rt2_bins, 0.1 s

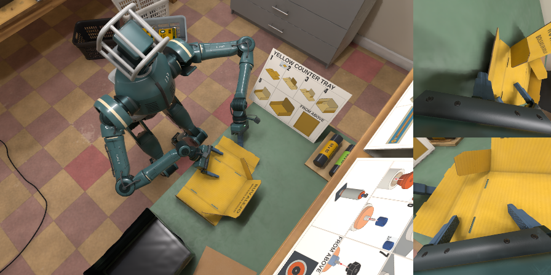R 491 -22 818, 67 39 -63, 51 -86 0, 110. L 511 127 828, 49 -47 -74, 8 -82 57, 0. Base. Camera 774 -349 2038, -31 30 -90, 75 67 -4

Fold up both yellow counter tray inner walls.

0 128 128 128 128 128 128 0 128 124 132 128 128 128 254 128 128 128
